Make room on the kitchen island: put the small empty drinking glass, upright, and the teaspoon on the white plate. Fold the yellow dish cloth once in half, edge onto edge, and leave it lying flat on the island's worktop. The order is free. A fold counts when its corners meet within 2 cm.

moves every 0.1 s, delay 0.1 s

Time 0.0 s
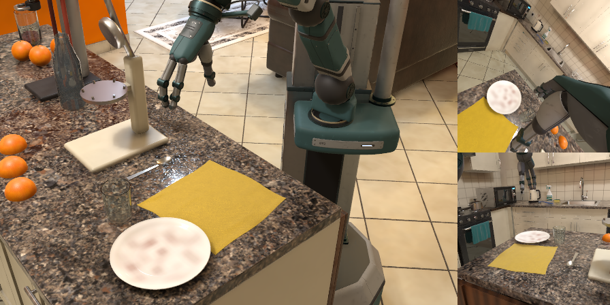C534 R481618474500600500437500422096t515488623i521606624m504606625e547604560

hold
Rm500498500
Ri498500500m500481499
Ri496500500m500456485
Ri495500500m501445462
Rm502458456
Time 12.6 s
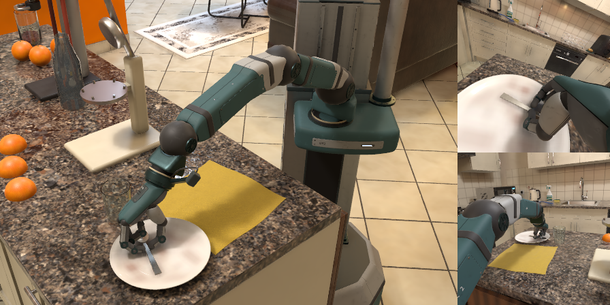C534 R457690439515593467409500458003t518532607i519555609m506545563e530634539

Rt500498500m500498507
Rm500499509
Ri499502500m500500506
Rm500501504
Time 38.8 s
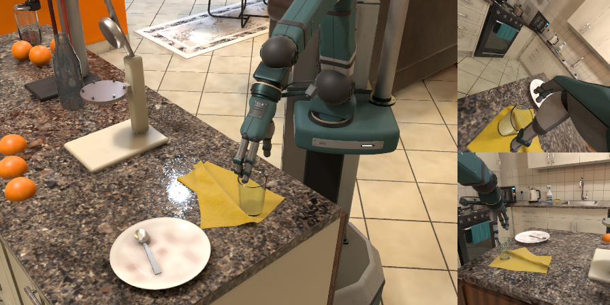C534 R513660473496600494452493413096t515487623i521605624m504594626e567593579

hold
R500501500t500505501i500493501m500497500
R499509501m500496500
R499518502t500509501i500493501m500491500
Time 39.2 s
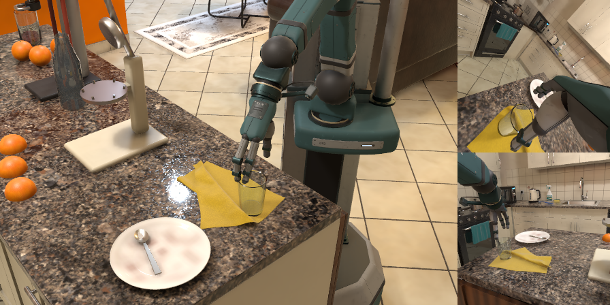C534 R513661473496600494452493413096t515490624i521601625m504602625e567593579

R498524502t500507501i500495500m500495500
R498526502500501500500t500506500i500495500m500495500
R499526501t500502500i499500500m500500499
R500524501t500506501i500498501m500498500
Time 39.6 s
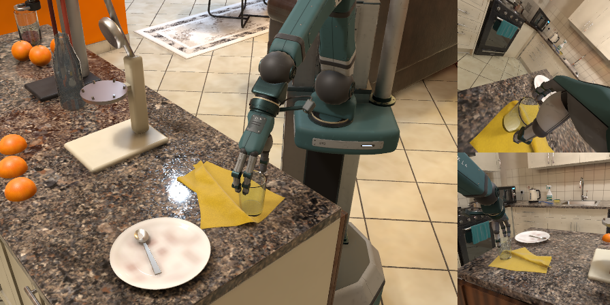C534 R512671474496600494451493413081t515499624i521594626m504595625e566593577

R500520500t500502500i500499500m500499500
R500517500t500506500i500495500m500498500
R500510500t500508500i500494500m500497500
Rt500498500i500501500m500499500
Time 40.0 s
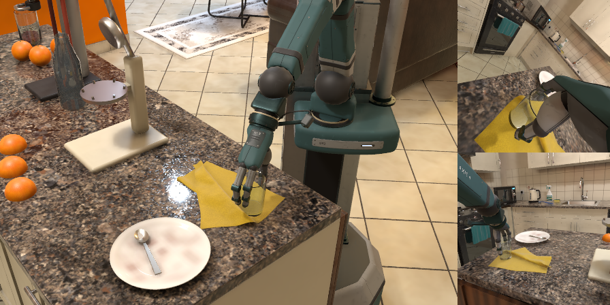C534 R512679474496600494451493413074t515504625i521591626m504594625e565594575

hold
Rt500502499i500498499m500495500
Rt500502499i500498499
R500500500t500503500i500497500m500495500
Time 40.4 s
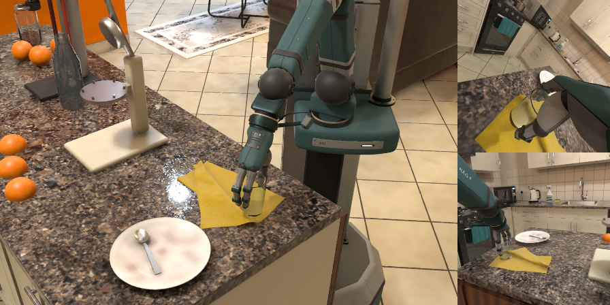C534 R512679474496600494451493413071t515505625i521590626m504590625e565594575

Rt500505500i500495500m500495500
Rm500495500
Rm500495500
Rt500504500i500495500m500495500
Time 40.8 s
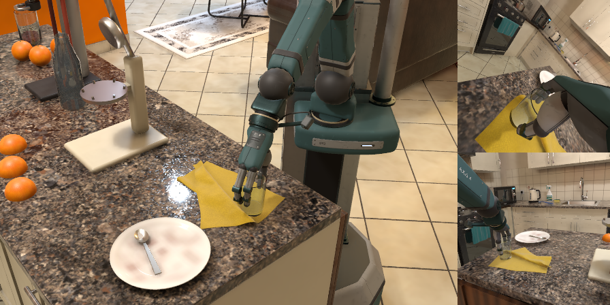C534 R512679474496600494451493413060t515510624i521585625m504584625e565594575

Rt500504500i500495500m500495500
Rt500504500i500495500m500495500
Rt500504500i500501500m500495500
Rt499500500i500499500m499500500
Rt500504500i500497500m500499500
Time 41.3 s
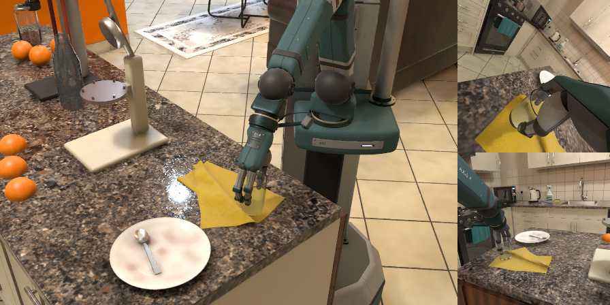C534 R512679474496600494451493413052t515513624i521582625m504579625e565594575

Rt500508499i500494499m500498499
Rt501511499i500493499m501496499
hold
Rt501511499i500493500m500495499
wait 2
R500489500
R499478499
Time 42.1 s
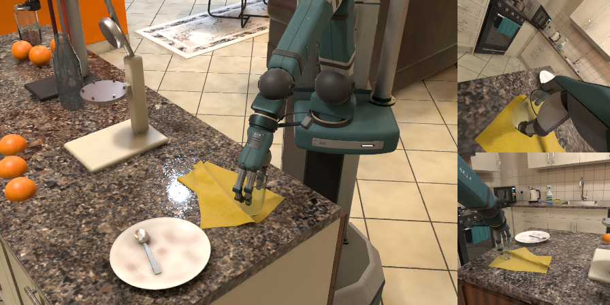C534 R512679474496600494451493413050t515514624i521579625m504578625e565594575

R493472493
R484474484500501500500
R474484474500502500500
R468493467500502500500
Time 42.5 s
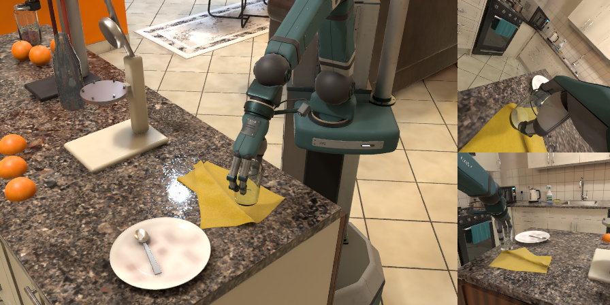C534 R508668469496600494450493414050t515514624i521579626m504578625e564594574

R464499463500502500500
R463500463500502500500
R463500463499502500500
R463499463499502501500
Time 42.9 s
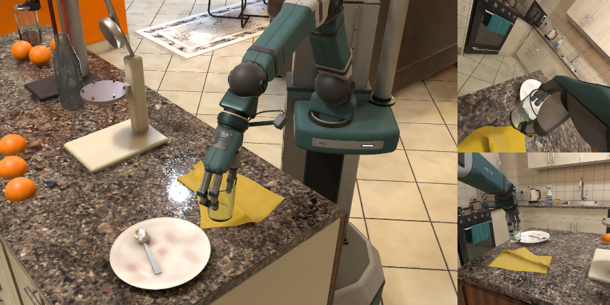C534 R493668454497600495448494415050t515514624i521579626m504578625e554602559

R463500463499502501500
R464500464
R468503469499502501500
R475508475
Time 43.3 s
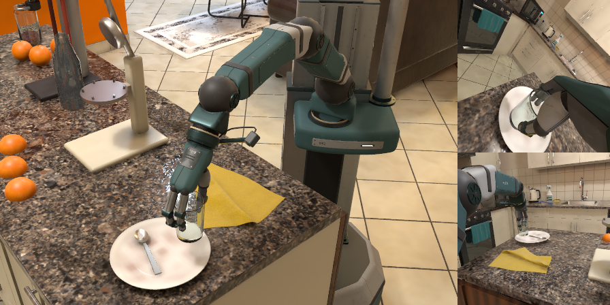C534 R478668439496600495446494416050t515514624i521579626m504578625e543618544

R485514485
R494519494
R499517499
R500511500
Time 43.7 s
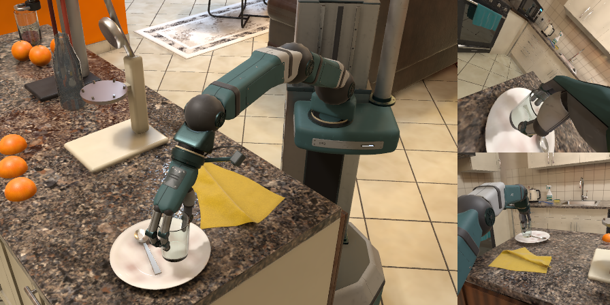C534 R473675434496600495445494417050t515514624i521579626m504578625e537631536

R500507500
R500505500
hold
R500501500
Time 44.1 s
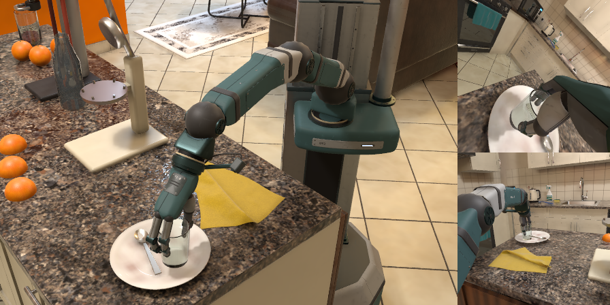C534 R473678434496600494445493417050t515514624i521579626m504578625e537630536

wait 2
Rt500506500i500497500m500498500
Rt500499500i500499500m500499500
Rt500498500i500502500m500502500
Rt500496500i500504500m500504500
Rt500490500i500511500m500512500
Rt500486500i500514500m500515500
Rt500490500i500510500m500511500
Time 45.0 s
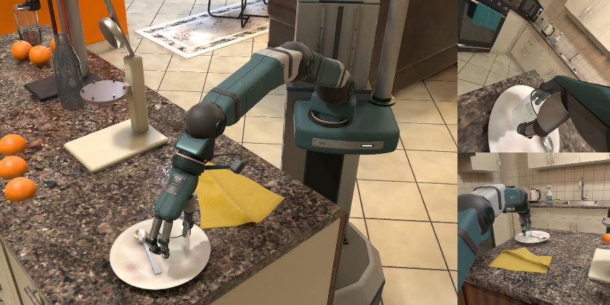C534 R473678434496600494445493417060t515509625i521584626m504583625e537630536

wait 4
Rt500501500
hold
hold
R500492500t500495500i500505500m500505500
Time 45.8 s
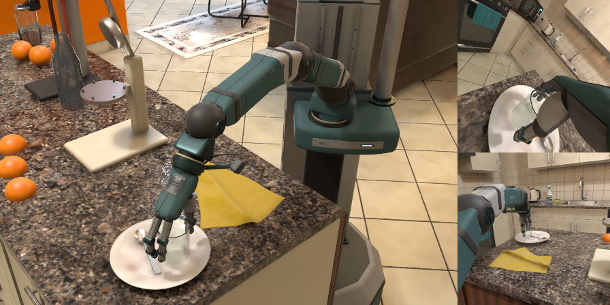C534 R473678434496600494445493417080t515499625i521594626m504594625e537630536

R501483501499500500500
R501474501498500501500
R501470500
R500471500499500501500
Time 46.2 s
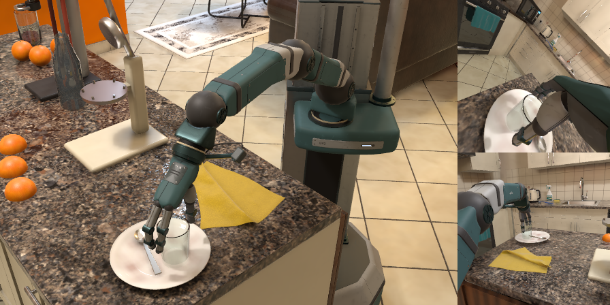C534 R473670434495600493445491417090t515494625i522599626m504599625e537629537

R500476500499500501500
R500485501
hold
hold
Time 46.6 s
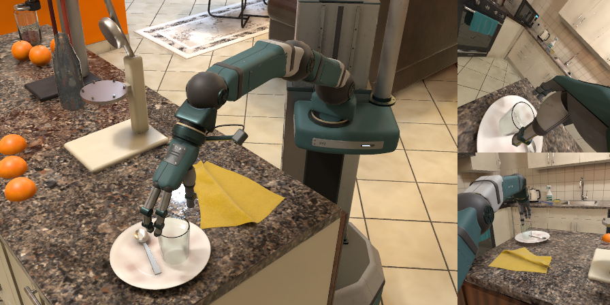C534 R473661434494599492445490417090t515494625i522599626m504599625e537630537

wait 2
Rt500499500i499501500m500494499
Rt500497499i497503499m500472493
Rt500495499i495505499m501451472
Rt500495499i495505498m502455457
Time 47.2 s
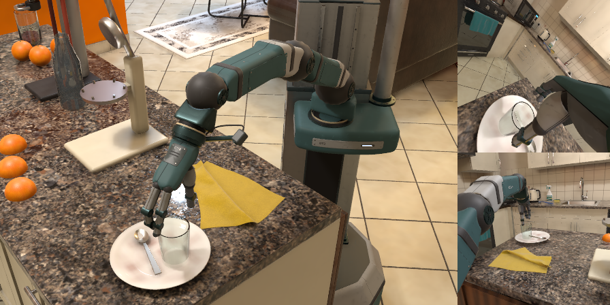C534 R473662434494599492445490417083t515493624i520601625m504580622e537630537

Rt500496499m501474459
Rm500492480
Rm501498493
Rm500500496
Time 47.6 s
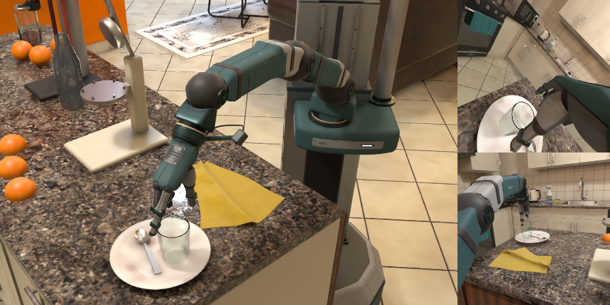C534 R473662434494599492445490417071t515488623i516605624m506544579e537630537

hold
hold
R501499501t500501501i500498501
R504493508501501499500t500512502i499482502
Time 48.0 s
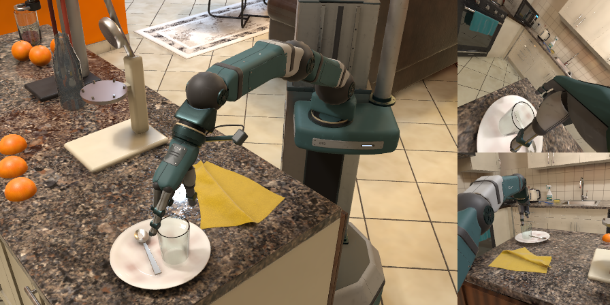C534 R473662434494599492445490417072t515488623i515605624m506544575e537630537

R509486518501502498500
R515479530502502497500t500514501i500487500
R520479539503502497500t500508500i500491499
R524488544503502497500i500489500
